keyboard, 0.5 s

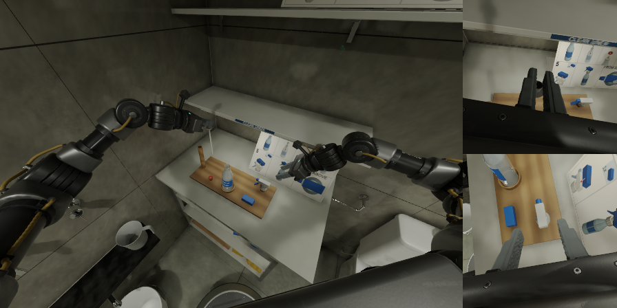R 221 528 432, -52 79 34, 54 0 84, 50. L -94 354 556, 59 50 64, 73 0 -68, 11. Base. Head -11 44. Camera 1590, 0 69 72, 100 0 0

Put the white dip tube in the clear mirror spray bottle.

L> d66 f1 s64 x10
